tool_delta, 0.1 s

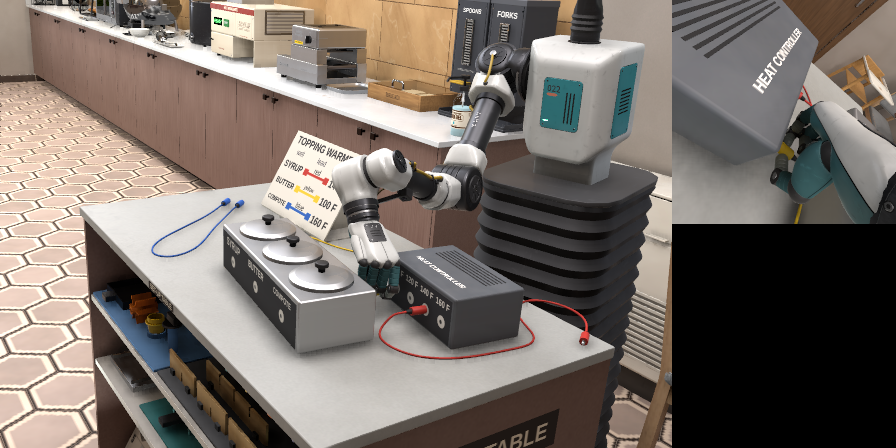R 104 574 1259, -4 100 -2, 43 0 -90, 4, tips 18 33 106, 18 58 107, 6 45 63, -10 43 56, -22 42 51. Base. Camera 600, 2 33 94, 100 -5 0

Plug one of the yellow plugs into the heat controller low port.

R504500500500500498496t500504498i501493496m500500500r500500500l500500500 B500500500
